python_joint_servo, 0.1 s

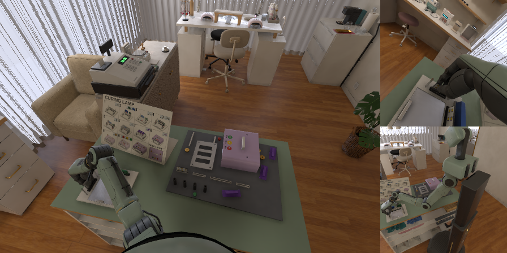R joints -27 26 77 29 -73 -41, 595 395 73, -1 9 -100, 37 93 8, 0, tips 19 46 149, 31 63 151, 8 65 149, -14 52 67. Torso joints 715. Base. Camera 110 -13 867, 69 -11 -72, -16 -99 0
arm.servo_j([-0.478, 0.450, 1.352, 0.499, -1.271, -0.717])
arm.gripper.move(0.000)
arm.move_thumb(0.019, 0.046, 0.149)
arm.move_index(0.031, 0.063, 0.151)
arm.move_middle(0.008, 0.065, 0.149)
arm.move_ring(-0.014, 0.052, 0.067)
torso.move(0.715)
base.move(0.000, 0.000, 0.000)

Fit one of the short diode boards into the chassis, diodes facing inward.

arm.servo_j([-0.478, 0.449, 1.344, 0.500, -1.263, -0.720])
arm.move_thumb(0.021, 0.062, 0.143)
arm.move_index(0.029, 0.054, 0.147)
arm.move_middle(0.007, 0.058, 0.146)
arm.move_ring(-0.014, 0.052, 0.068)
